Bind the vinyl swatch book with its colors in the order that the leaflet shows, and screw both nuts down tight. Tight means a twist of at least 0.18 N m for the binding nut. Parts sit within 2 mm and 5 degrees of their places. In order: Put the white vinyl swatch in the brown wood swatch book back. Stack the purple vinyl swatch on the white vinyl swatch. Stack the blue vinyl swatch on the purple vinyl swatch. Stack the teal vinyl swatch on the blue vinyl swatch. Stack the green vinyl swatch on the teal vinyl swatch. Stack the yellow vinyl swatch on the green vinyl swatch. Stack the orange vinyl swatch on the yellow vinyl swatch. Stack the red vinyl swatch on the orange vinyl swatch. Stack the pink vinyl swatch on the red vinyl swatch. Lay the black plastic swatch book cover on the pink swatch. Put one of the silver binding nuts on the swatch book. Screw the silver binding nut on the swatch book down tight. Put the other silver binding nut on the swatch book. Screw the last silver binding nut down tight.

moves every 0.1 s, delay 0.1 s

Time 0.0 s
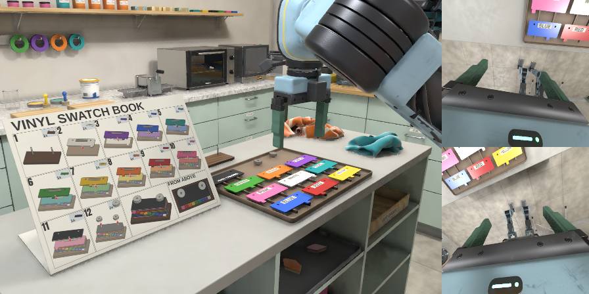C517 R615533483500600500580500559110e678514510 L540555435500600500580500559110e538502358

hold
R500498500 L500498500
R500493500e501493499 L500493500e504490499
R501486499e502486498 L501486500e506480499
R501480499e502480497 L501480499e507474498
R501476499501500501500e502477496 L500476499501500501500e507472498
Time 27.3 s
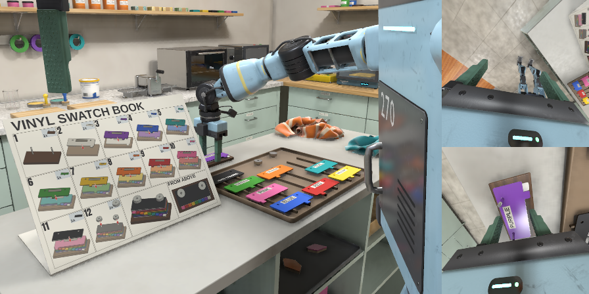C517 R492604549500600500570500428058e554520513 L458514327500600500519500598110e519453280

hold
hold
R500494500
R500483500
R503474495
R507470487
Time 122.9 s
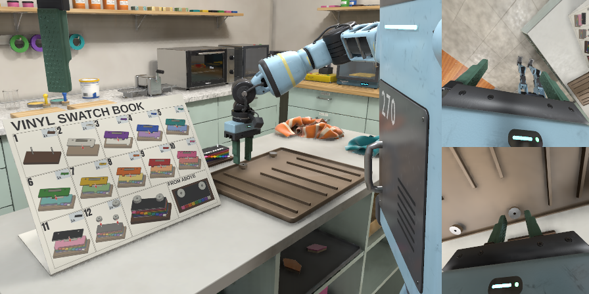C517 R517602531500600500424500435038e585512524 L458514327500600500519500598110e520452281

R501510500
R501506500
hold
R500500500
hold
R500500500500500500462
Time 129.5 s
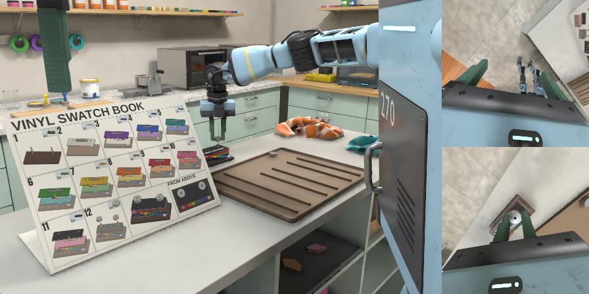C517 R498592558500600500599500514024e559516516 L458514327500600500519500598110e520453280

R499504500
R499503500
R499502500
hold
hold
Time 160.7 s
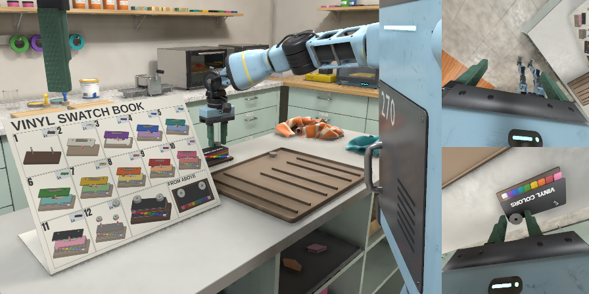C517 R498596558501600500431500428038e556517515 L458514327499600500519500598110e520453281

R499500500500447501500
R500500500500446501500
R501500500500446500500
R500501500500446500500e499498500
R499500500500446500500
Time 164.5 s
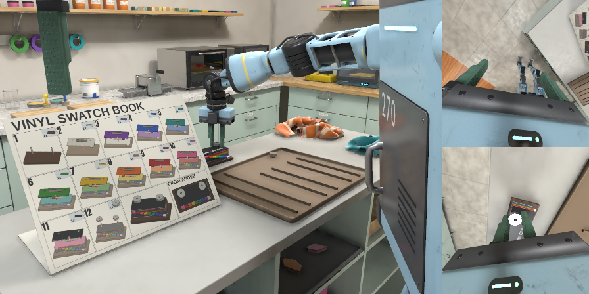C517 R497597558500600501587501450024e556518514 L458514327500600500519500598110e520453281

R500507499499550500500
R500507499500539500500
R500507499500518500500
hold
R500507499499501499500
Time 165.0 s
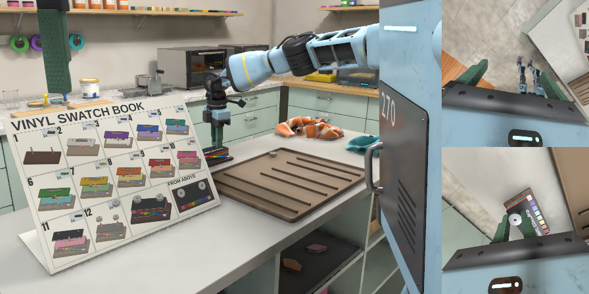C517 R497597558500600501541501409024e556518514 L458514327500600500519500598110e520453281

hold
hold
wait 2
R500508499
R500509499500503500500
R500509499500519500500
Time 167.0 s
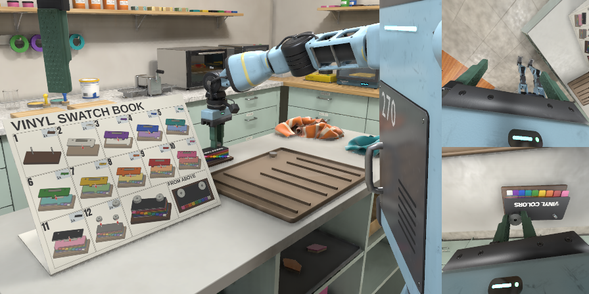C517 R497597559500600500441500419024e555518514 L459514327499600500519500598110e520453281

R501509499500539500500
R501508499499545499500
R500508499499543499500
R500508499499527499500
R500508499500510500500
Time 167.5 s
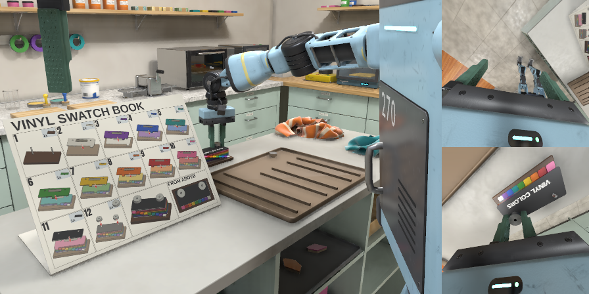C517 R497597559500600500404500472024e555518514 L459514327499600500519500598110e520453281

hold
hold
hold
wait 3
R500509499499503499500
R500509499499519500500
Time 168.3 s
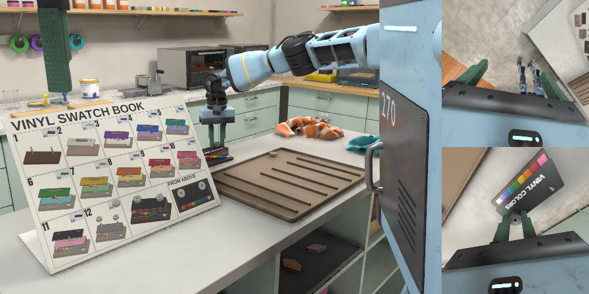C517 R497597559500600500403500476024e555518514 L459514327499600500519500598110e520453280

R500509499500534500500
R500509499500526500500
R500509499499511500500
hold
hold
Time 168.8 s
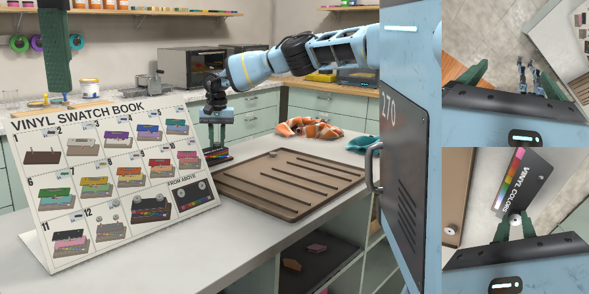C517 R497597558500600500401500510024e555518514 L459514327499600500519500598110e520453281

hold
hold
hold
R500509499500519500500e497500499
R500510499500535500500e497499499
R500510498500527500500
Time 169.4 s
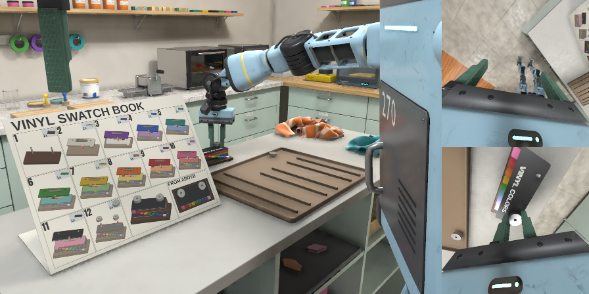C517 R497597559500600500406500535024e554517514 L459514327499600500519500598110e520453281

hold
R500510498499503500500
hold
hold
hold
hold
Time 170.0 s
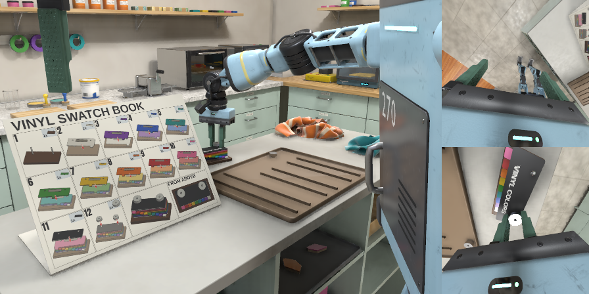C517 R497597559500600500410500543024e554517514 L459514327499600500519500598110e520453281

R500506498499501500515
R500503498499501500510
R500500497
R500497498500500500500
R500496499
hold
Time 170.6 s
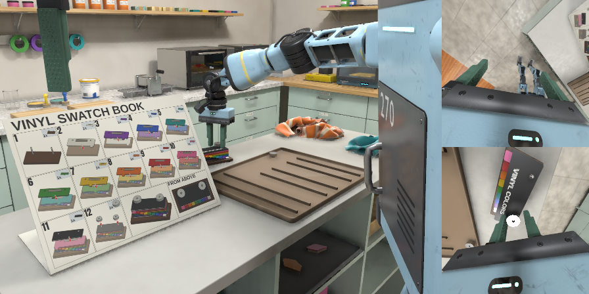C517 R497596558500600500410500544034e555515515 L458514327499600500519500598110e520453280

hold
hold
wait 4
R501502500
hold
hold
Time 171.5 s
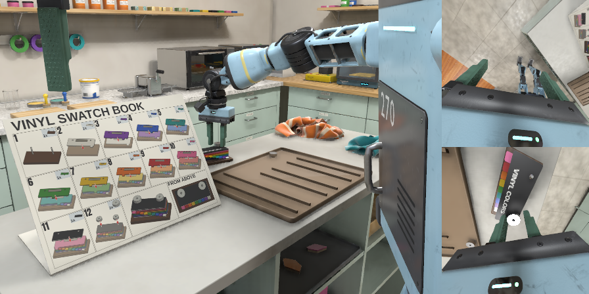C517 R497596558500600500410500544034e556515515 L458514327499600500519500598110e520453280

hold
R500501500500500500466
hold
hold
hold
hold
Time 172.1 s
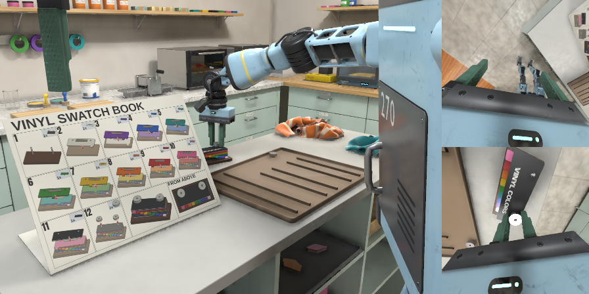C517 R497596558500600500410500544024e556515515 L458514327499600500519500598110e520453280

hold
R500502499
R500505499
R501507499
R501508500
R501509500500506499500
R501509500500516499500
R501509500500517500500
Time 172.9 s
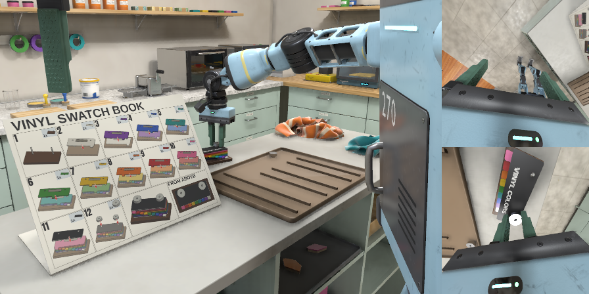C517 R497596558500600500413500550024e555516514 L459514327500600500519500598110e520453281

R501509500499510500500
hold
hold
hold
hold
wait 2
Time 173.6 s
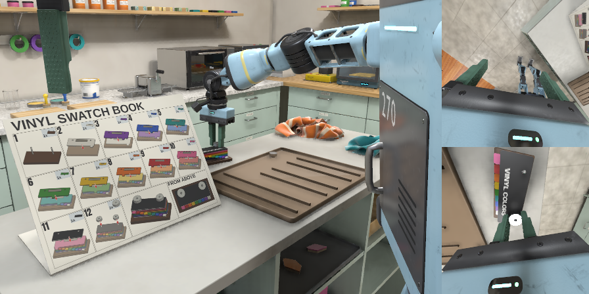C517 R497596558499600500420500560024e555516514 L459514327500600500519500598110e520453281

hold
R501509500500504499500
R501509500500520499500
R501509500500534499500
R501509500500526499500
hold
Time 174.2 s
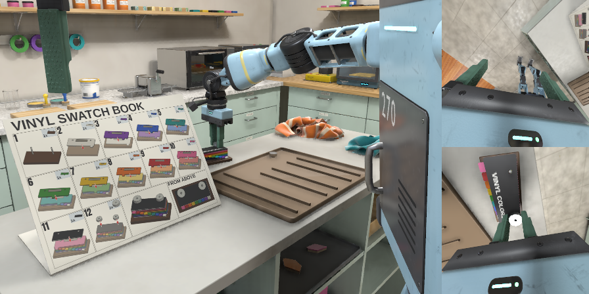C517 R497597558500600500444500583026e555516514 L458514327500600500519500598110e520453281

hold
hold
hold
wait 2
R502503499499501500515
R502501499499502500509
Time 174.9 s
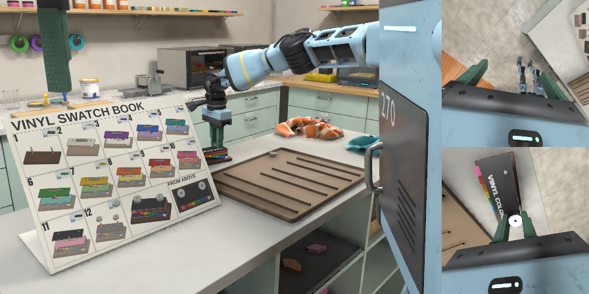C517 R497597558500600500445500584033e555516514 L458514327500600500519500598110e520453280

R502499500500507500500
R502498501501512500500
R502497501500515500500
R501498501500515500500
R501499501500509500500
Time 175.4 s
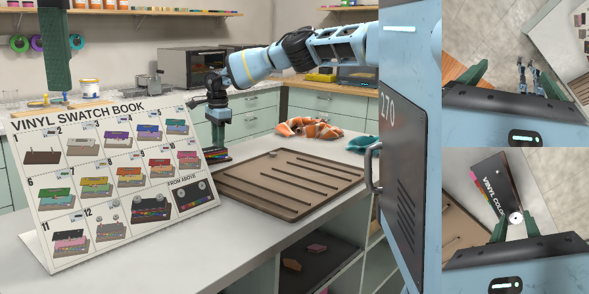C517 R498596558500600500465500594034e556515515 L458514327499600500519500598110e520453280

hold
hold
hold
R500501500500500500466
hold
hold
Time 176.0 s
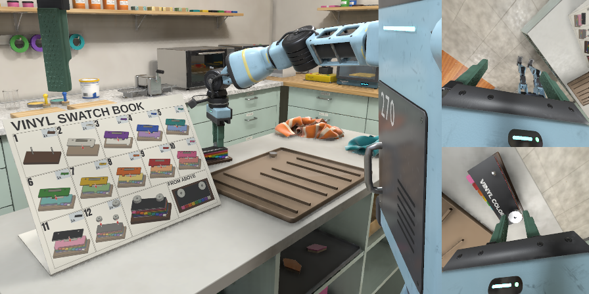C517 R498596559500600500467500594026e557514515 L458514327499600500519500598110e520453280

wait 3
R500502499
R500505499
R500506499500507500500
R500506499500519499500
R500506499499520499500
R500505499499511500500
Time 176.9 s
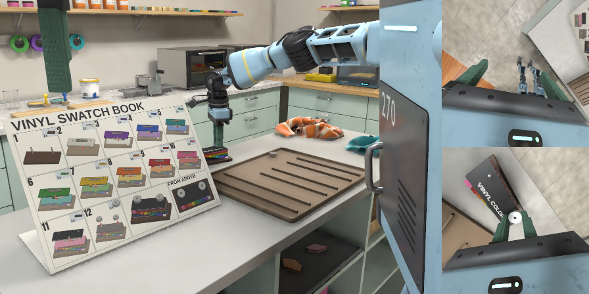C517 R498596558500600500484500599026e556515515 L458514327500600500519500598110e520453281

R500504500500503500500
hold
hold
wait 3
R500504500500500500515
R500503500500500500513
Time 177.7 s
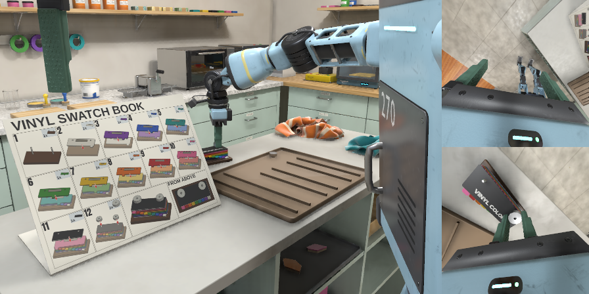C517 R498596558500600500489500599027e556515515 L458514327499600500519500598110e520453281

hold
hold
R500499500
R500498500
R502492500
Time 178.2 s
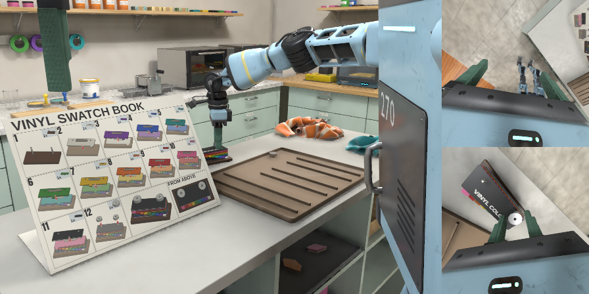C517 R498596558500600500489500599038e556515515 L458514327499600500519500598110e520453280

R506484500
R509482500500496500500
R510489499500491500500
R510496499500487499500
R508499500500484499500
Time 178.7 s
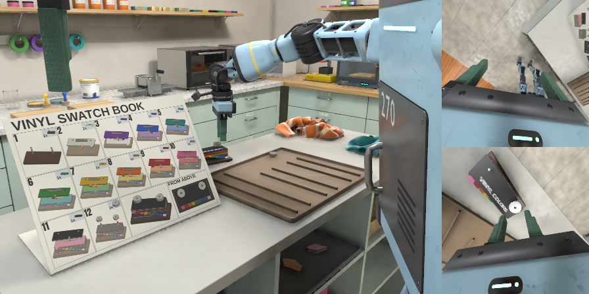C517 R503590558500600500477500597038e564509519 L458514327499600500519500598110e520453280

R507500501499482500500
R508499501499481500500
R510499501500482500500
R512500500500482500500
R513500500500482500500
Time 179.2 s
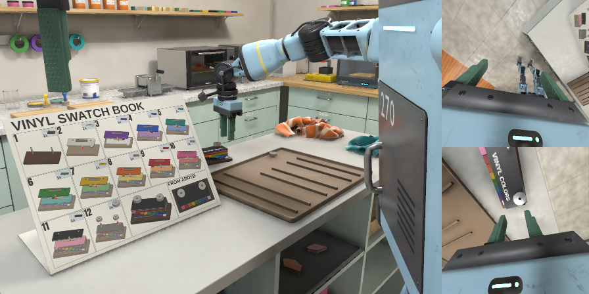C517 R508590558500600500445500584038e570509521 L458514327499600500519500598110e520453280

R512499500500482500500
R512499500500482500500e513495503
R513500499500482500500
R512500499500482500500
R512500500500482500500
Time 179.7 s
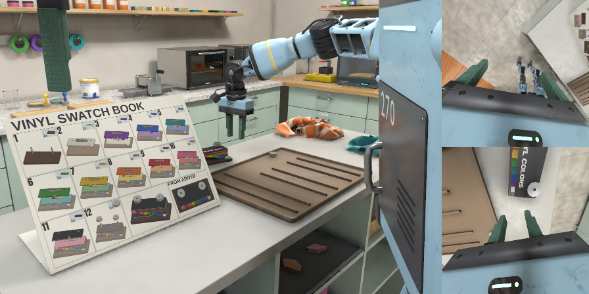C517 R514589558500600500420500560038e577507523 L458514327500600500519500598110e520453281

R512499501500482500500
R513499501500482500500
R513499501500483500500
R513499501500483500500
R513500501500482500500
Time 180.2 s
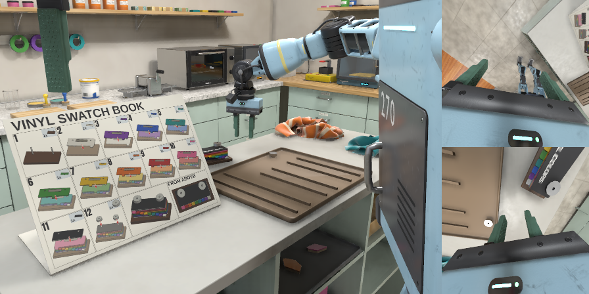C517 R521589559500600500404500529038e585508524 L458514327500600500519500598110e520453281

R513500500500482500500
R512500500500482500500
R513500501500482500500
R514500500499482499500
R514500499500482499500
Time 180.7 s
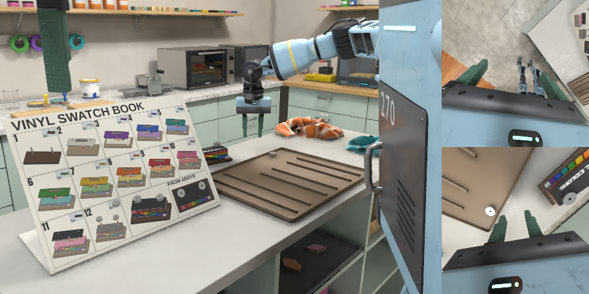C517 R529589559500600500400500494038e593508525 L458514327500600500519500598110e520453281

R513500499500482500500
R512499499500482500500
R513499500500482500500
R513499500500482500500
R513499501500482500500
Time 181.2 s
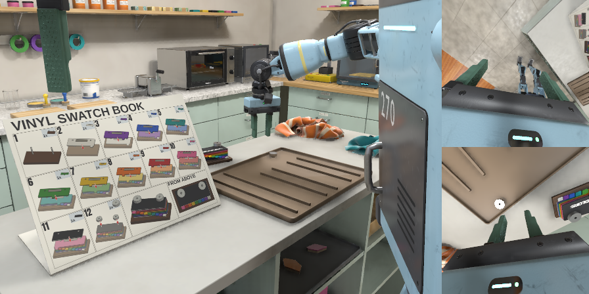C517 R536588559500600500408500460038e601509525 L458514327500600500519500598110e520453281

R513500501500482500500
R512500500499483500500
R511500500499484500500
R509499500500486500500
R509499500500488500500
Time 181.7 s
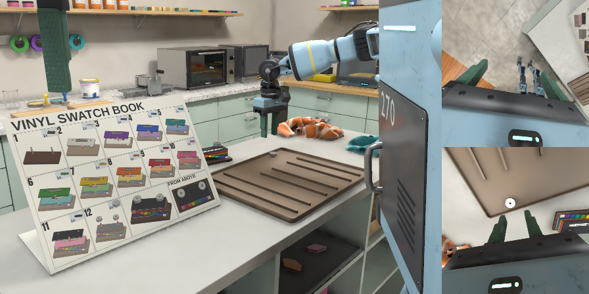C517 R542588559500600500425500434038e607510524 L458514327500600500519500598110e520453281

R507500500500491500500
R506500500500493500500
R503500500500495500500
R501500500
hold
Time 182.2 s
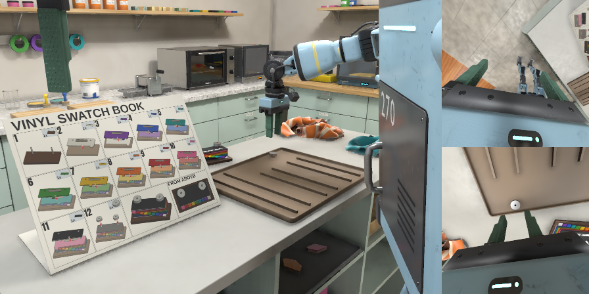C517 R545588559500600500434500425038e609510523 L458514327500600500519500598110e520453281

hold
hold
hold
R500499500
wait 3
R501504499500500499500 L499505500500500499500e495506498
R501513499e497505501 L497516501500500498500e490515496
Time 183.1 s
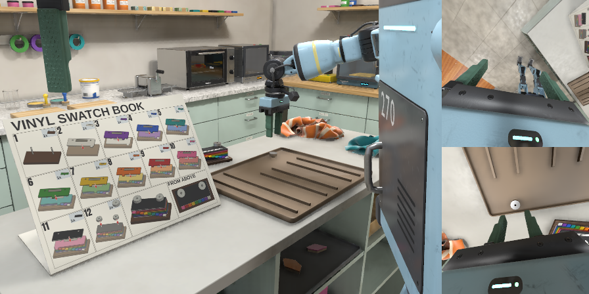C517 R545588559501600500434500425038e609511523 L458515327500600500519500598110e519453280

R502523499500500498500e494507501 L497526500499500498500e487521494
R502526500e493506502 L499526500e490522492
R500520500e494504501 L501519500e496521491
R498512501500500503500e496500500 L503511500501500502500e500520491
R496503501e497495499 L504503499501500502500e503515492
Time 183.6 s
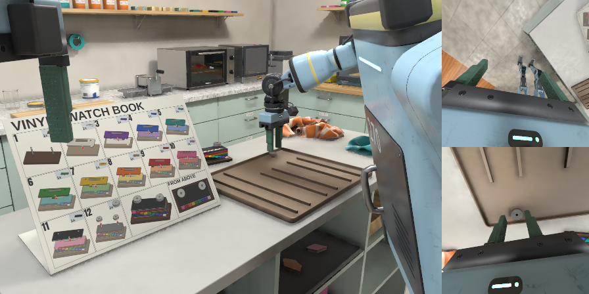C517 R546601559503600499434501425038e606514524 L458528327501600500519500598110e514465276

R496497501501500502500e497491499 L503496499e505504496
L501496500500500501500
hold
R500502500499500500500
hold
